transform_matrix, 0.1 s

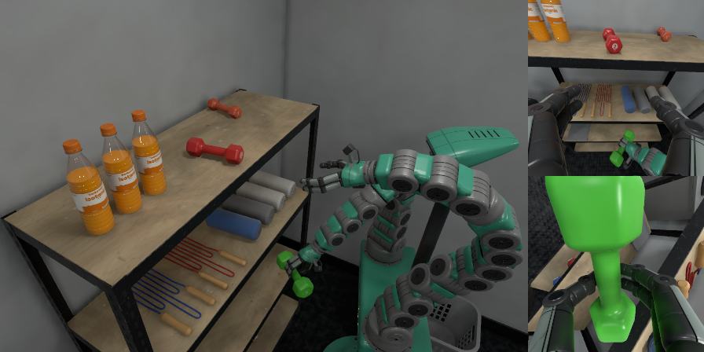R 436 142 1001, 56 29 -78, 64 46 62, 21, tips 0 -28 147, 12 9 144, -12 11 144. L 376 228 1538, 88 -28 -37, -31 -95 0, 97, tips 0 58 145, 12 -56 147, -12 -56 147. Camera 324 1015 2061, 21 -80 -56, -97 -25 0
right matrix: -0.533 0.637 0.557 0.436 0.843 0.455 0.286 0.142 -0.072 0.622 -0.779 1.001; gripper: 0.021; thumb: 0.000 -0.028 0.147; index: 0.012 0.009 0.144; middle: -0.012 0.011 0.144
left matrix: 0.354 -0.306 0.884 0.376 -0.114 -0.952 -0.284 0.228 0.928 0.000 -0.372 1.538; gripper: 0.097; thumb: 0.000 0.058 0.145; index: 0.012 -0.056 0.147; middle: -0.012 -0.056 0.147

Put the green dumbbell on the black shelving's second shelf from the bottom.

right matrix: -0.489 0.667 0.562 0.446 0.870 0.423 0.254 0.137 -0.068 0.613 -0.787 0.982; gripper: 0.006; thumb: 0.000 0.009 0.130; index: 0.012 -0.003 0.137; middle: -0.012 -0.002 0.138
left matrix: 0.354 -0.307 0.883 0.376 -0.114 -0.952 -0.285 0.227 0.928 0.000 -0.372 1.538; index: 0.012 -0.057 0.147
